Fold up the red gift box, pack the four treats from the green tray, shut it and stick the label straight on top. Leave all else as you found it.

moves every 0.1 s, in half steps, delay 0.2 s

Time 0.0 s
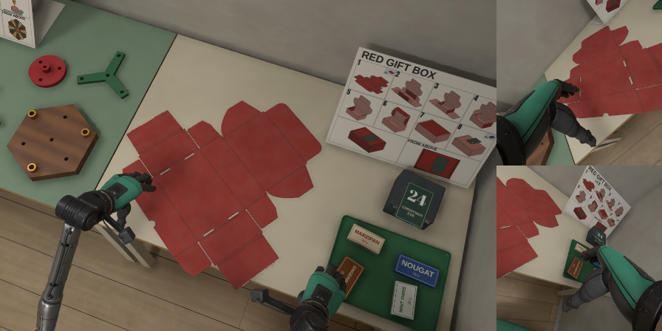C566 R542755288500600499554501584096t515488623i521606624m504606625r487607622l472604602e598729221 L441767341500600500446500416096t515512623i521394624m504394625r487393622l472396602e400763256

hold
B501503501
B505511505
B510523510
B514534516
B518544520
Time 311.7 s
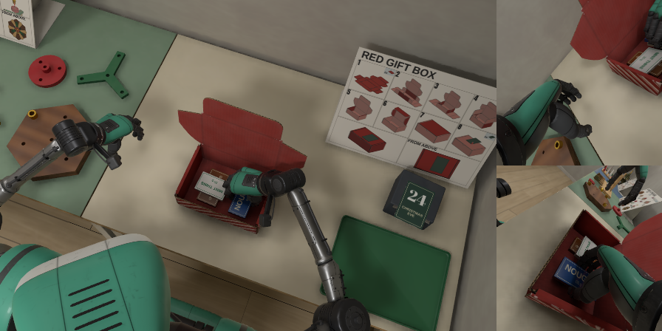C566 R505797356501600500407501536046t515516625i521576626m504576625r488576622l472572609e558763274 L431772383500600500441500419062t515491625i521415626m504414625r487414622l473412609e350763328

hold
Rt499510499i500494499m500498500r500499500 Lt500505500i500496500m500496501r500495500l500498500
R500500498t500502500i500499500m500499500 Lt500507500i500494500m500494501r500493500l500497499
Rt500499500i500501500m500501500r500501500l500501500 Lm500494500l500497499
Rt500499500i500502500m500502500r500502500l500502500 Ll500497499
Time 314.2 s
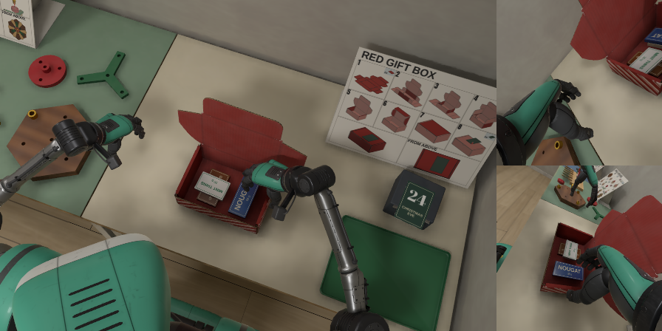C566 R518771349489599488426500567061t515509625i521584626m504584625r488585622l473587609e566753266 L431772383500600500441500419075t515498625i521409626m504408625r487408622l472407608e350763328

R543486489488530520500
R543488489488530520500e513484462
R544490490488530522500 L511500496500498500500
R544490490488530522500 L545500486500492500500
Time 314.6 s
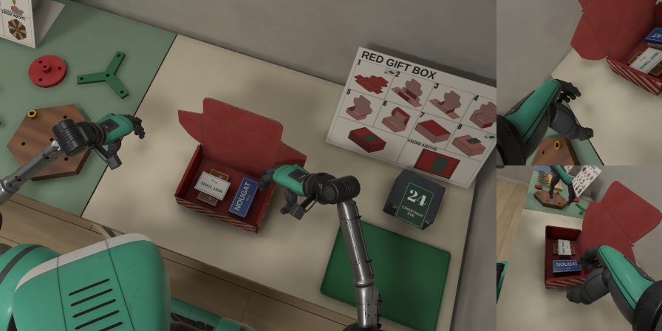C566 R527767347470594484445496583061t515509625i521584626m504584625r488585622l473587609e569751257 L431772383500600500441500419075t515498625i521409626m504408625r487408622l472407608e350763328

R544490490488530522500 L577502475500488500500
R544490490488530520500 L595502470500486500500
R544490490488530520500 L595504468500484500500
R543488489488530522500 L593502468500484500500
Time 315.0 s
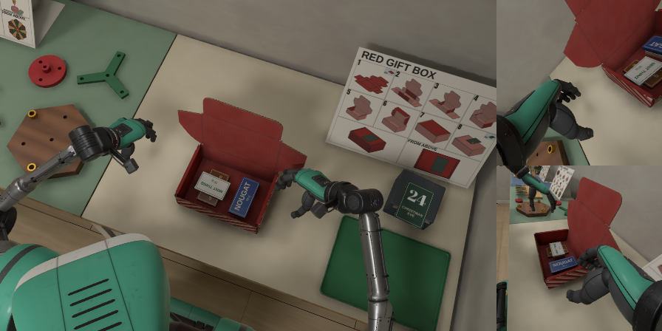C566 R535766345454587484462496592061t515509625i521584626m504584625r488585622l473587609e571748249 L444773379500600500447500415075t515498625i521409626m504408625r487408622l472407608e360767335

R541490489490530523500 L593504468500484500500
R538490492490530523500 L593508470502486500500
R535492500492532521500 L593514470502488500500
R529494511496532522500 L593522470500490500500
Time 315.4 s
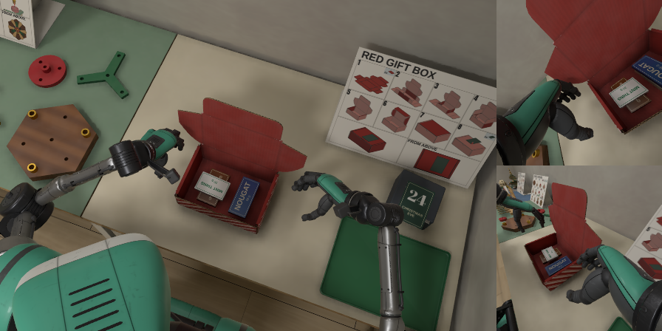C566 R543763343438578490483499599061t515509625i521584626m504584625r488585622l473587609e572744242 L463774372500600500457500410075t515498625i521409626m504408625r487408622l472407608e380770341

R521496518500530522500 L590526471500490500500
R516496525504530523500 L588530473500490500500
R513496531506532523500 L577526477500492498500
R513498533506532523500 L545516486
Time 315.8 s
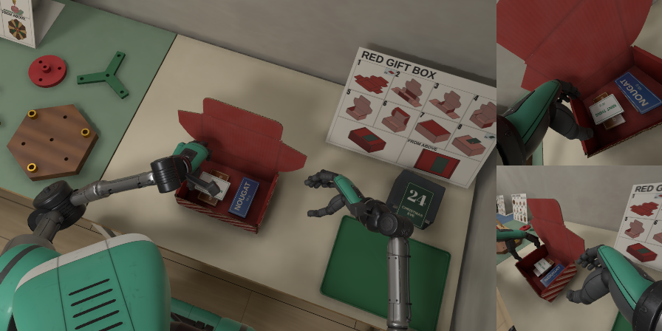C566 R547762347426567504505499600061t515509625i521584626m504584625r488585622l473587609e572742237 L481779367499600500464500407075t515498625i521409626m504408625r487408622l472407608e398772342

R511496532506532521500 L515504495
R509496532506532521500
R508498534506532523500e499496492
R510500534506532523500
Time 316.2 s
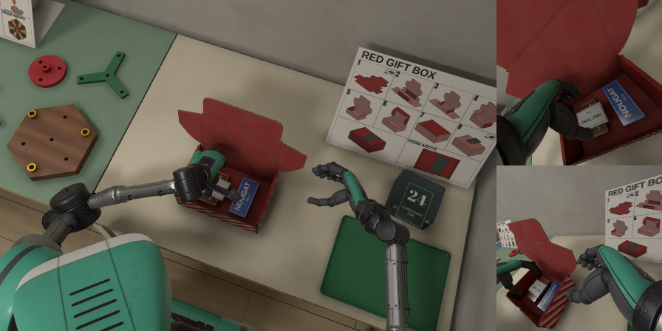C566 R550761355419554525527497596061t515509625i521584626m504584625r488585622l473587609e571742235 L487781365500600500465500406075t515498625i521409626m504408625r487408622l472407608e403773342

R510498534506532523500
R509500532504532523500
R507498530505528519500
R503498517504516511500
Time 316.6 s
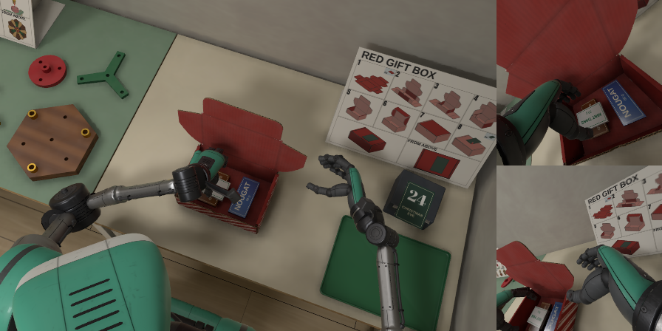C566 R552760362419539544548500587061t515509625i521584626m504584625r488585622l473587609e571743235 L487781365500600500465500406075t515498625i521409626m504408625r487408622l472407608e403773342

R501498506
hold
hold
L498526502500504500500
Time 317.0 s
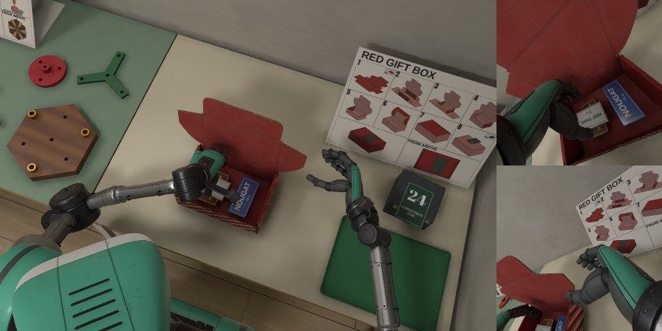C566 R553760365421534551554501584061t515509625i521584626m504584625r488585622l473587609e571743235 L487781365500600500465500406075t515498625i521409626m504408625r487408622l472407608e403773342

L496552501500508500500
L494564501500508500500e466516488
L494554499500506500500
L496546499
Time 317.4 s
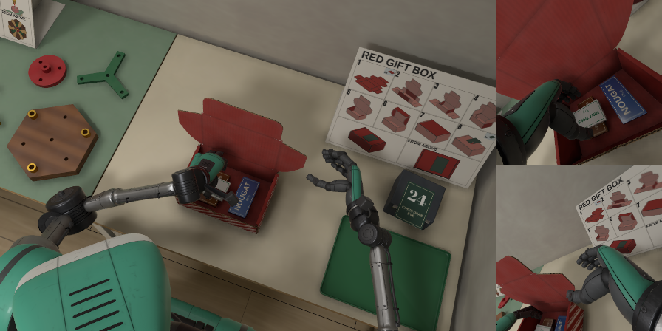C566 R553760365421534551554501584061t515509625i521584626m504584625r488585622l473587609e571743235 L487789365500600500461500408075t515498625i521409626m504408625r487408622l472407608e399775340

L498536500500502500500
L500522500
hold
hold
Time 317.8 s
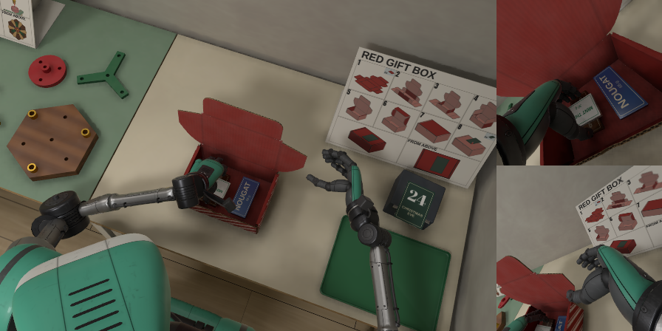C566 R553760365421534551554501584061t515509625i521584626m504584625r488585622l473587609e571743235 L486797365500600500460500408075t515498625i521409626m504408625r487408622l472407608e395777338

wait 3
L498498500
hold
L500498500
hold
L500498500
Lt500498500i500501500m500503500r500502500l500503501
Lt500493500i500507500m500508500r500508500l500508501
Lt500489500i500510500m500512500r500511500l500511501
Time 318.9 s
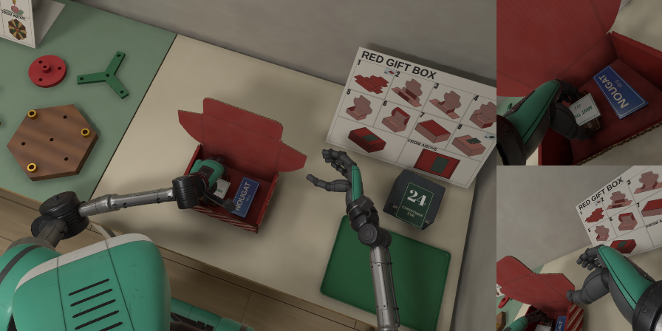C566 R553760365421534551554501584061t515509625i521584626m504584625r488585622l473587609e571743235 L486797365500600500460500408075t515498625i521409626m504408625r487408622l472407608e395777338

Lt500489500i500510500m500512500r500511500l500513500
Lt500490500i500511500m500512500r500512500l500511500
Lt500490500i500510500m500505500r500505500l500505500
Lt500502500i500501500m500501500r500505500
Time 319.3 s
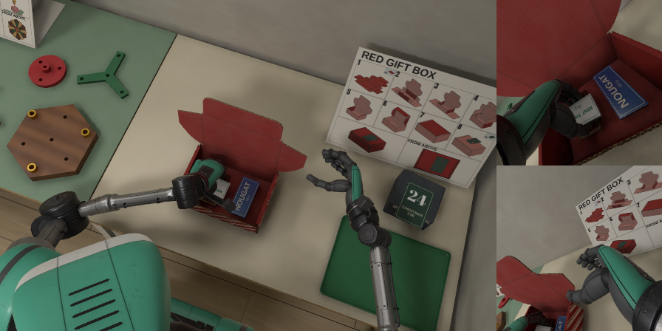C566 R553760365421534551554501584061t515509625i521584626m504584625r488585622l473587609e571743235 L486797365500600500460500408052t515488625i521420626m504421625r487421622l473423609e395777338

Lt500495499i500501499r500501499
Lt500489498i500503499m500502499
Lt500484498i500506499m500503499
Lm500504499
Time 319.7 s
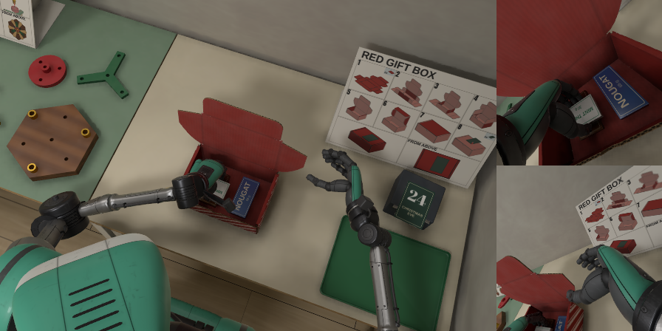C566 R553760365421534551554501584061t515509625i521584626m504584625r488585622l473587609e571743235 L486797365500600500460500408052t516488624i521421625m504421626r487423622l472424609e395777338

Lt500485498i500509499m500507499l500503500
L502496498
L507494497
L511494494
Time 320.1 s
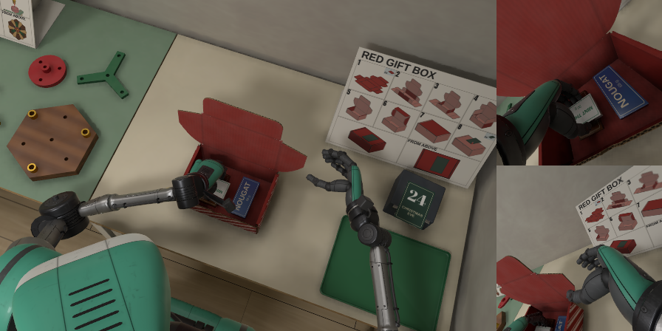C566 R553760365421534551554501584061t515509625i521584626m504584625r488585622l473587609e571743235 L486797365500600500460500408050t516487624i521422625m504422625r487422621l472426609e396777338

L515498495
L513502494
L509504497
L505504497
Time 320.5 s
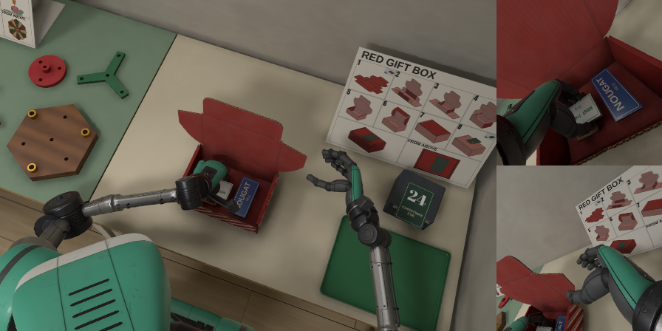C566 R553760365421534551554501584061t515509625i521584626m504584625r488585622l473587609e571743235 L489796364500600500460500408050t516487624i521422625m504422626r487423621l472427609e398777338

hold
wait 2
Lt500492500i500504500m500503500
Lt500501500i500501500m500501500r500501500
Li500499500m500499500r500499500l500499500
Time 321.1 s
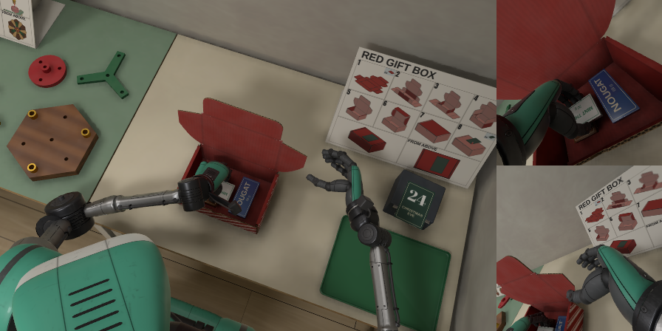C566 R553760365421534551554501584061t515509625i521584626m504584625r488585622l473587609e571743235 L489797364500600500460500408050t516487624i521422625m504422626r487423621l472427609e399778338

Lt500501500i500498500m500498500r500498500l500498500
Lt500501500i500497500m500497500r500497500l500497500
Lt500502500i500497500m500497500r500496500l500496500
Lt500506500i500493500m500493500r500491500l500489500
Lt500504500l500487500
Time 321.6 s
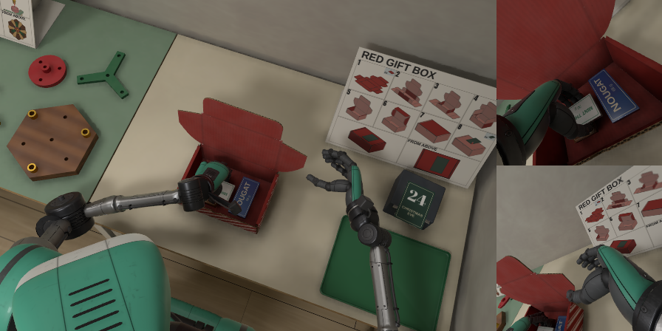C566 R553760365421534551554501584061t515509625i521584626m504584625r488585622l473587609e571743235 L489797364500600500460500408057t515490624i521418626m504418626r487419621l472423609e399778338

hold
hold
L500490500l500499500
L500476500
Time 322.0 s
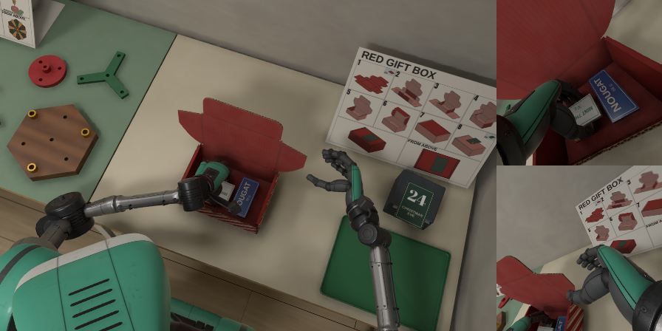C566 R553760365421534551554501584061t515509625i521584626m504584625r488585622l473587609e571743235 L489797364500600500460500408066t515494624i521413626m504413626r487412621l472411609e399778338

L498456502
L493442503
L483432505499502496500
L466430506497502493500
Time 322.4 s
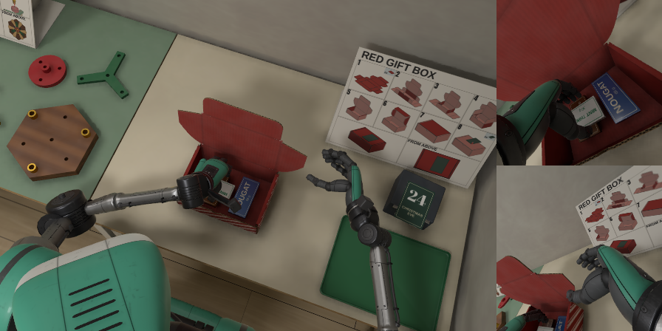C566 R553760365421534551554501584061t515509625i521584626m504584625r488585622l473587609e571743235 L489789364500600500460500408066t515494624i521413626m504413626r487412621l472410609e400776340

L443434512494504487500e453488512
L424440517491504482500e426494503
L411450523488504478500
L410456525488506476500
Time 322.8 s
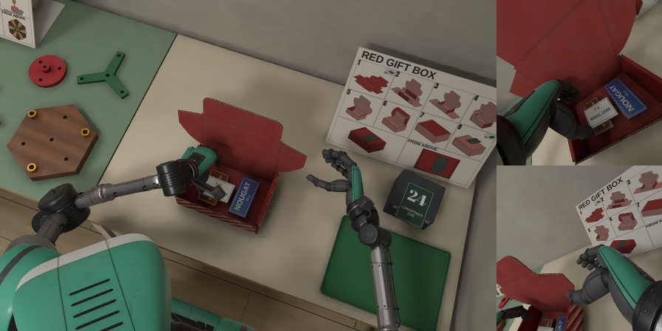C566 R553760365421534551554501584061t515509625i521584626m504584625r488585622l473587609e571743235 L479776366509600496458500409066t515494624i521413626m504413626r487412621l472410609e392773342

L416468528486504473500
L428474530485502471500
L435480533483500469500
L441484536484500467500
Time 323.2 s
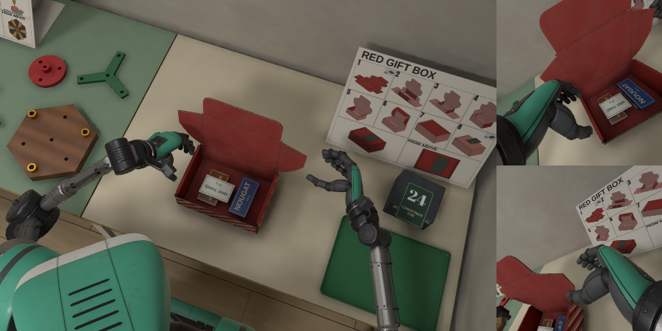C566 R553760365421534551554501584061t515509625i521584626m504584625r488585622l473587609e571743235 L463768371527595487455500411066t515494624i521413626m504413626r487412621l472410609e374775336

L443486537482500466500
L443486535482500466500
L447486535484500467500
L455488537485498469500
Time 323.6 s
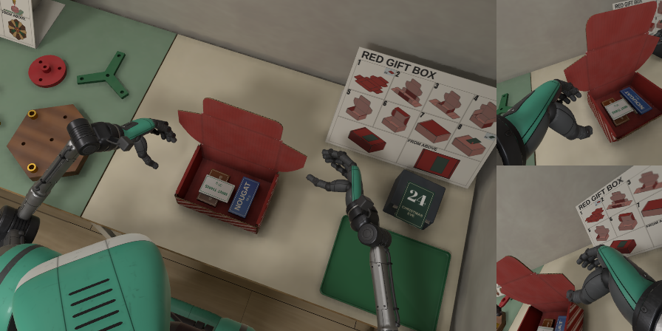C566 R553760365421534551554501584061t515509625i521584626m504584625r488585622l473587609e571743235 L452765378549584475455500411066t515494624i521413626m504413626r487412621l472410609e365778327

L471490540485494469500
L486492542485488469500
L502494545487484469500
L514496547489482470500
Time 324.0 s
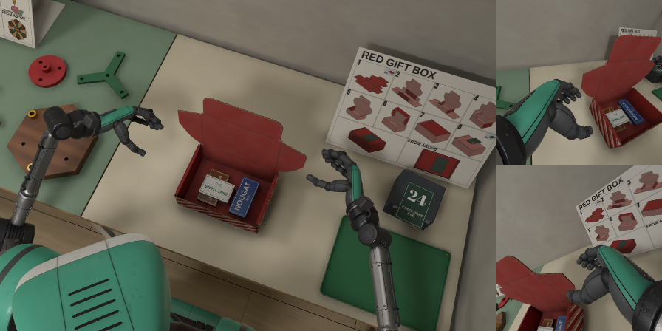C566 R552760365421534551554501584061t515509625i521584626m504584625r488585622l473587609e571743235 L446762386567568470459500409066t515494624i521413626m504413626r487412621l472410609e365781323

L522496549491480470500
L524496549491478470500
L524496549491478470500
L524498547491478470500
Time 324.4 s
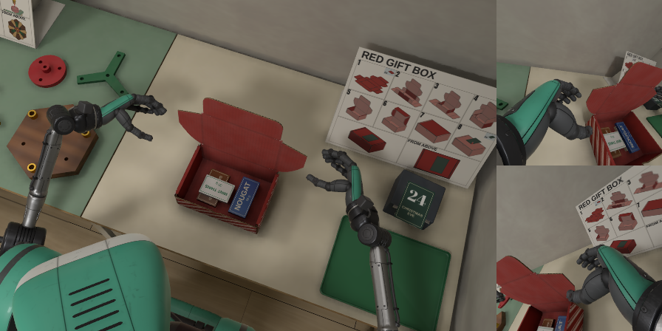C566 R553760365421534551554501584061t515509625i521584626m504584625r488585622l473587609e571743235 L450760396583549475471501404066t515494624i521413626m504413626r487412621l472410609e372786322

L520498536492482476500
L511500516
hold
hold
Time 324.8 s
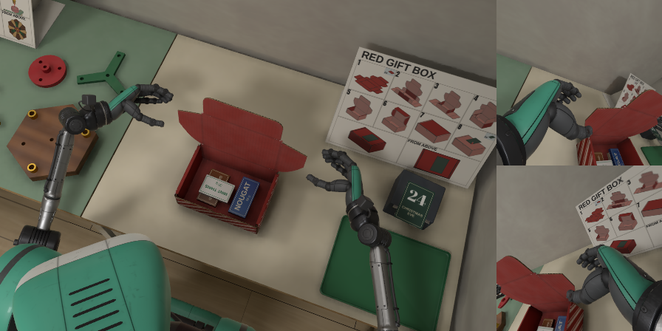C566 R553760365421534551554501584061t515509625i521584626m504584625r488585622l473587609e571743235 L454760404592534483482499402066t515494624i521413626m504413626r487412621l472410609e378789321

L500498500
R493500505t500505500i500495500m500494500r500495500l500495500 L509498497t500494500i500505500m500506500r501506500l500504500
R480500511500498500500t500511500i500490500m500489500r500489500l500489500 L521498494t500488500i500511500m500511500r501512500l500510500
R471498517t500511500i500489500r500489500l500489500 L532498489t500488500i500511500m500512500r500512500l500511500
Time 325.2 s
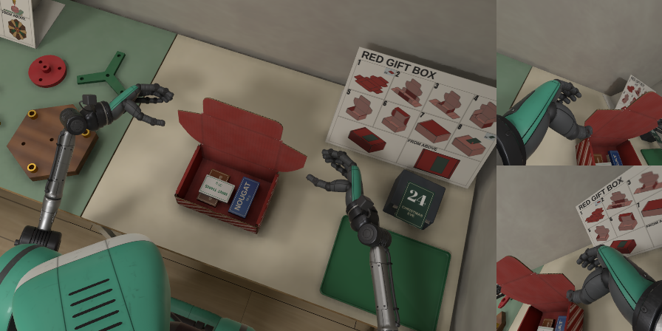C566 R552760365421534551554501584059t515509625i521584626m504583625r488584622l473586609e571743235 L455760404592534483483499402064t515493624i521414626m504414626r487413621l472411609e379789321

R467498516500498500500t500504500i500495500m500495500r500495500l500497500 L533500487t500498500i500503500m500501499r500506500l500506500
R467498514t500503500i500497500m500498500r500497500l500498500 L531500487500502500500t500492499i500504499m500503499r500505500l500505500
R469498513i500497500 L529500487t499500500i500503500m500503500r500502500l500501500
R472500511t500508499i500494499m500497500 L529498487t500497500i500505500r500503500l500503500
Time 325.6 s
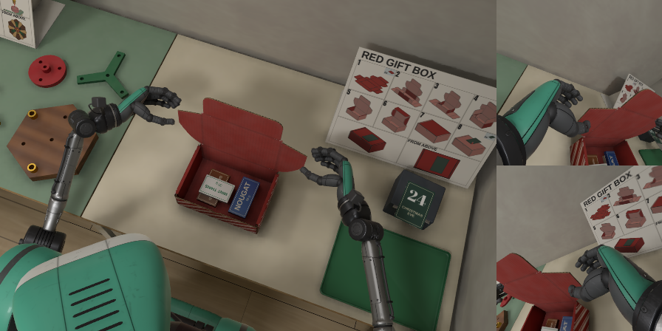C566 R545760369420534550553501585040t515519625i521574626m504573625r488574622l473577610e571745239 L462760401592534483482499402043t515482624i521424625m504423625r488425621l472423609e381789321

R472500509t500501500i500499500m500499500 L529498487t500497500i500502500m500501500
R478500508t500501500i500501500 L522498490t501483497i500508499m500503499
Rt500498500m500501500 Lt500499500i500501500m500501500
Lt500492498i500505499m500504499
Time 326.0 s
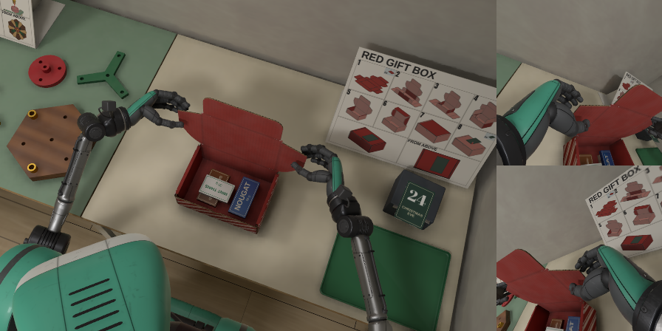C566 R540760371420534550553501585035t515522625i521571626m504572625r488573622l473576609e571746241 L467759399592534482482499402035t515477624i521428625m504426625r488427621l472425610e384790321

L500500498t499507501i500497500m500500501
hold
hold
Rt500503500i500496500m500497500r500496500l500498500 Lt500500501i500501501m500503500r500502500l500502500
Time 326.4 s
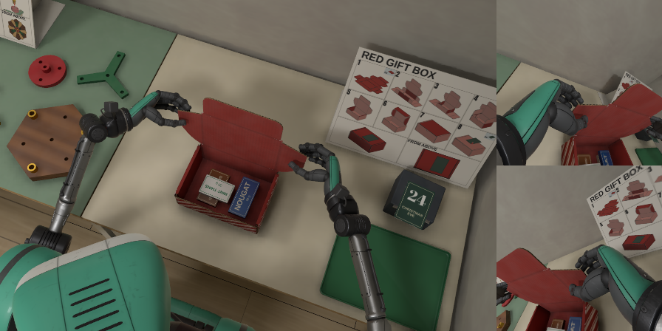C566 R540760371420534550553501585036t515521624i521572626m504572625r488573622l473576609e571746241 L467759399592534482482499402032t515476624i521429625m504428626r488427621l472425610e384790321

Rt500505500i500494500m500495500r500494500l500496500 Lt500496501i500503501m500506500r500504500l500504500
Ri500494500m500495500 Li500504500r500504500l500504500
Rt500504500i500494500m500495500r500494500l500496500 Lt500495500i500506500m500506500r500504500l500505500
Rt500504500i500494500m500495500r500494500l500496500 Lt500494500i500506500m500506500r500504500l500505500
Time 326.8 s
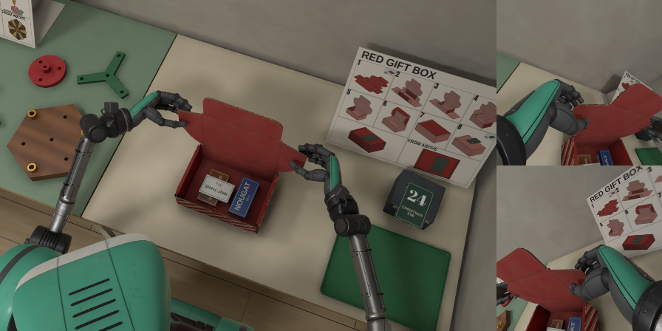C566 R540760371420534550553501585028t515525624i521567626m504568625r488568622l473572609e571746241 L467759399592534482482499402028t515475625i521431626m504433626r488431621l472428610e384790320

Rt500504500i500494500m500495500r500494500l500495500 Li500505500m500506500r500504500l501506500
Rt500504500i500494500m500495500r500494500l500495500 Lt500495500i500506500m500506500r500504500l501506500
Rt500504500i500494500m500495500r500494500l500495500 Lt500495500i500506500m500506500r500504500l500506500
Rt500504500i500494500m500495500r500494499l500494500 Lt500495500i500506500m500506500r500504500l500506500
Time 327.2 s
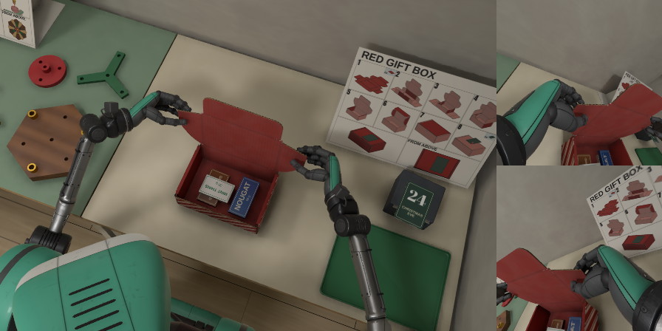C566 R540760371420534550553501585017t515529624i521560626m504562625r488561622l473567609e571746241 L467759399592534482482499402015t515469625i521437626m504439626r488435621l473435610e384790320

Rt499504500i500493500m500495500r500494499l500494500 Lt500495500i500506500m500506500r500504500l500506500
Rt499505500i500494500m500495500r500494500l500494500 Lt500495500i500506500m500506500r500504500l500506500
Rt500505500m500495500l500494500 Lt500495500i500506500r500504500l500506500
Rt500505500m500495500l500494500 Li500505499m500502499r500504500l500505500
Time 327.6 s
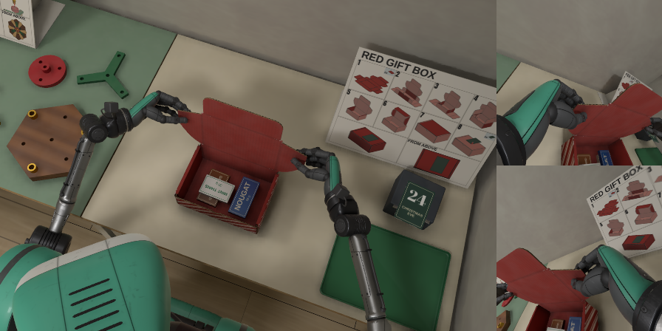C566 R540760371420534550553501585006t515534624i521553626m504556626r488553622l472560610e571746241 L467759399592534482482499402003t515463625i521445626m504446626r488440621l472442610e384790320

Rt500501500i500496499m500499500r500497500l500493500 Lt501492497i499504498m500503498r500509500l500507500
Rt501508497i499493497m500499499r500498499l500493500 Lt502485494i499507497m500505497r500510500
Rt502516494i499489496m500498498r500497498 Lt502479491i499509496m501507497
Rt502521491i499488495m500496497r501496498 Lm501506497r501503499
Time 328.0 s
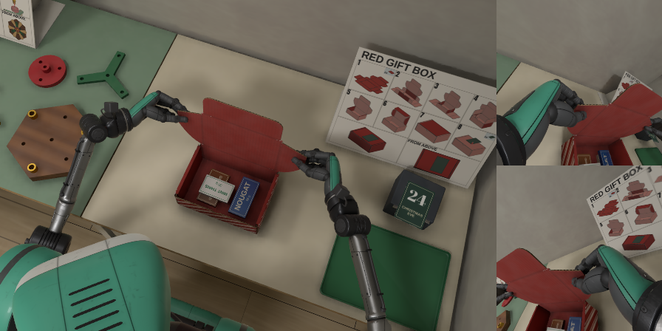C566 R540760371420534550553501585000t515536624i521551626m504553625r487551622l472551610e571746241 L467759399592534482482499402000t515462624i521448625m504448626r487448622l472450610e384790321

Rt502519492m500497498r501497499 Li499510496m501507497r501504498
Rt502519493i498486495m500497499 Lt502480492
Lr500503498
L498500500500498500500
R498500498498508500500r500498499 L498500498500490500500
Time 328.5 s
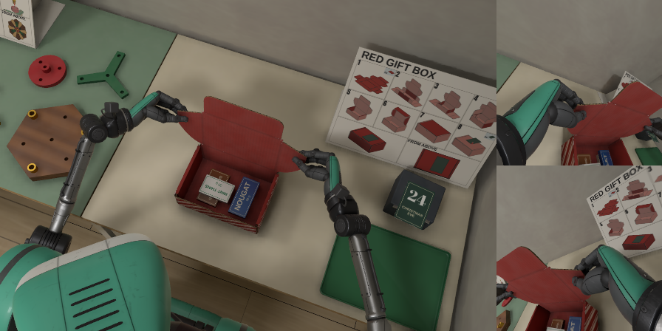C566 R540760371420534550553501585000t515537624i522550626m504551624r488550622l472549610e571746241 L467760399592534482481499402000t515461624i520448625m504449626r487449622l472451610e384790321

R497500493498518500500 L497500495500482500500
R495500491500522500500 L495500491500478500500
R492500488500522500500 L495500491500476500500
R492500490500524500500 L497500491498474500500
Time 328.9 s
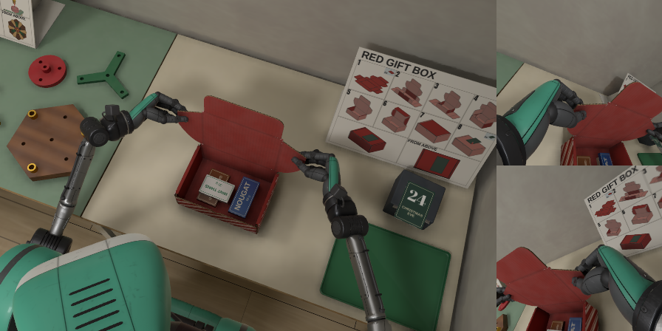C566 R540760370424535555559502580000t515537624i521550625m504550624r488549621l472549610e572742239 L467759398593534490489500401000t515461624i520448625m504449626r487448622l472451610e384792317

R494500491500528500500 L498500489498472500500
R492500490502534500500 L498500486500468500500
R488500488502538500500 L499500482500466500500e526518458
R484500485502538500500t501520492m500499499l501499499 L502500478498464500500e519514463
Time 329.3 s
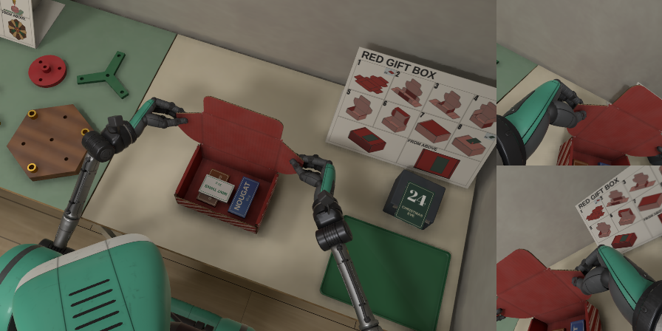C566 R539760368435535567572502569000t515537624i521550625m504550624r488550622l472549610e571746236 L466759397594534507508499400000t515461624i520448625m504448626r487448622l472451610e388796310

R480500484500538500500 L504500476498464500500e516512468
R476500486500538500500 L507500471500464500500e520510469
R470500485500538502500 L512500466500464500500e526510470
R462500485500536502500 L519500463498466500500e528506477
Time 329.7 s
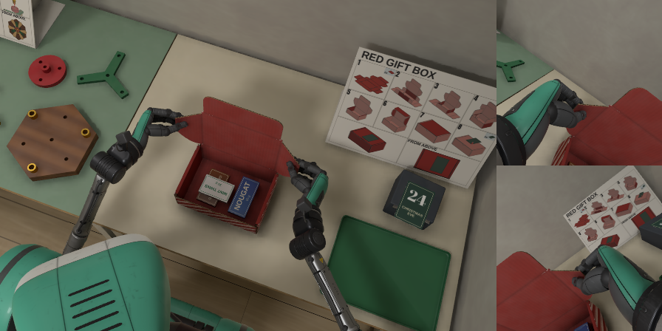C566 R536759365455535582588501548000t515537624i521550625m504551624r488550621l472549609e567757237 L466759393589534531533500406000t515461624i520448625m504448626r487447622l472451610e391798303

R455498488500534500500 L525500462498468500500e531504485
R452500494500532500500 L533500463498468500500e535500496
R453500500500532500500 L538502468498468500500e539498507
R453500504500532502500 L539502474500468500500e544494518
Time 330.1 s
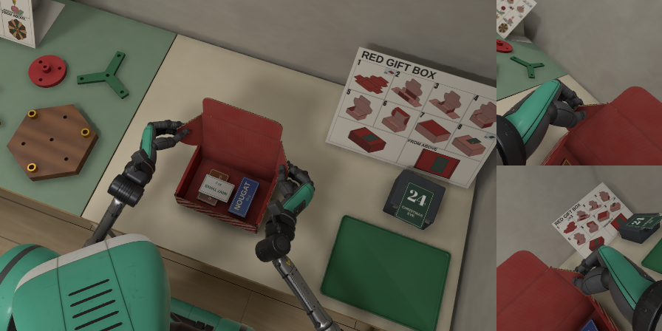C566 R530759362476535591597501525000t515537624i521550626m504551624r488549621l473549609e559772248 L468759386579534551555500416000t515461624i520448625m504449626r487449621l472451610e397799299

R460502507500528502500 L534502482500472500500t500480492i500510496m500506497e534492526
R487502506500506500500 L513502498500494500500e489492537
R514502502498482500500 L492502513498518500500e440490538
R529504497498468500500 L476504520498532500500e418490530
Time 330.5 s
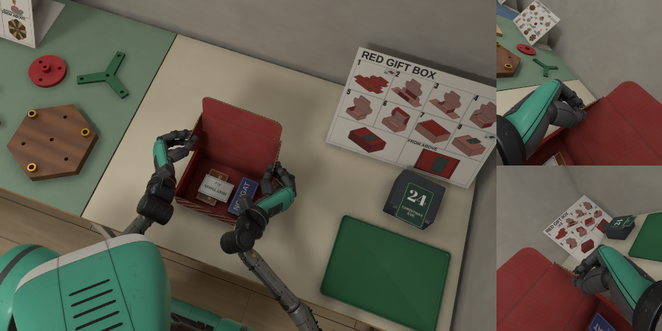C566 R525758363496533594600501504000t515538624i521552626m504551624r488548621l473548609e550780259 L473758383566534567571500430000t516461624i521446626m504448626r487451620l472451610e402798304

R529502495498468500500r500501500 L474502520498532500500
R519502497498480500500 L484502511500520500500
hold
R500500500500498500500
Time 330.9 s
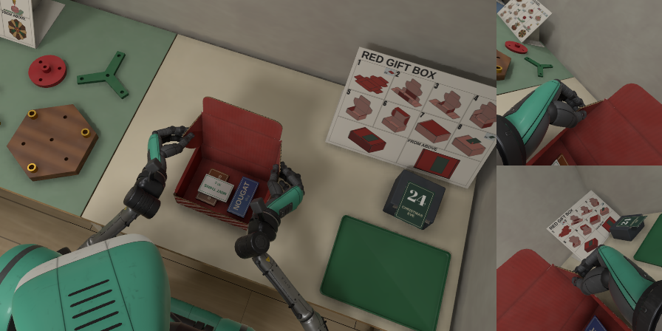C566 R530759362479534592598501522000t515538624i521551626m504551624r488550621l473548609e559772247 L469758386577534554558499418000t515461624i521448625m504448625r487450621l472451610e388796308

hold
hold
hold
R500504500
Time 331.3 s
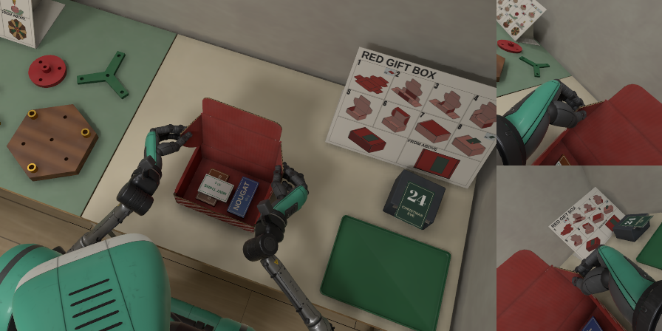C566 R530759362478534591597501523000t515538624i521551626m504551624r488550621l473548609e559771247 L469759386577534554557500418000t515461624i521448625m504448625r487450621l472451610e388796308

R500510500
R498514502
R498514502
L502500502
hold
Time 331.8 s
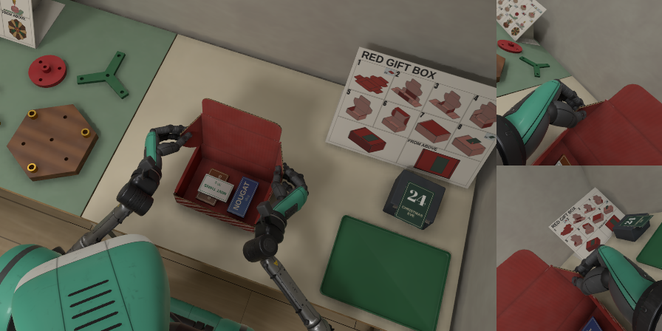C566 R530759362478533592597501523000t516538624i521551626m504551624r488550621l473548609e559772246 L469759385577534554557500418000t515461624i521448625m504448625r487450621l472451610e388796308

hold
L499500504t500481492i499509496m500506497
L491500506500502500500t500491497i500504498m500503499r500501500
R499512504 L480498509500506500500t501500500i500499500m501500500r500499500
R499512504t499519492 L471496501500512498500t500501500m500499500l500499500
